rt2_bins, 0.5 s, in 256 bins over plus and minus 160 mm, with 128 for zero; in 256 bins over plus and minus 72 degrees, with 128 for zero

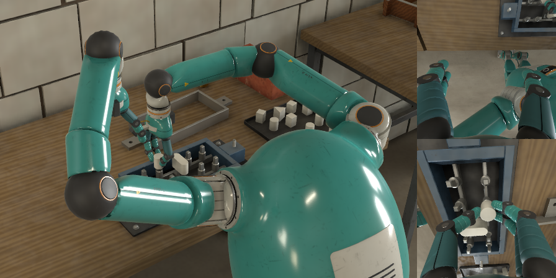R 436 145 945, 3 0 -100, 100 6 3, 17, tips 0 -17 145, 12 16 147, -12 18 146. L 244 366 1184, 0 0 -100, 0 -100 0, 126, tips 0 75 145, 12 -74 147, -12 -74 147. Base. Camera -869 859 2059, 68 -45 -58, -54 -84 2

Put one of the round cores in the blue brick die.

0 128 128 119 128 128 128 252 128 128 128 128 128 128 128 127 127 128 128 128 128 128 128 0 128 128 128 128 128 128 128 128 128 128 128 128
